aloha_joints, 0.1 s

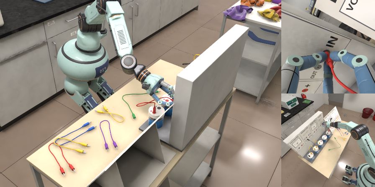R joints 38 40 76 113 34 62, 685 -395 217, 93 -11 -34, -33 11 -94, 7, tips 0 -11 144, 11 6 144, -10 6 145. Torso joints 205. Base. Camera 1004 -1303 984, -37 70 -61, 88 48 2
[0.660, 0.705, 1.325, 1.975, 0.590, 1.084, 0.05, 0.000, -0.011, 0.144, 0.011, 0.006, 0.144, -0.010, 0.006, 0.145, 0.205, 0.000, 0.000, 0.000]

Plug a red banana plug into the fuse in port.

[0.654, 0.717, 1.298, 1.960, 0.579, 1.106, 0.03, 0.000, 0.004, 0.135, -0.011, -0.006, 0.129, 0.012, -0.006, 0.129, 0.205, 0.000, 0.000, 0.000]
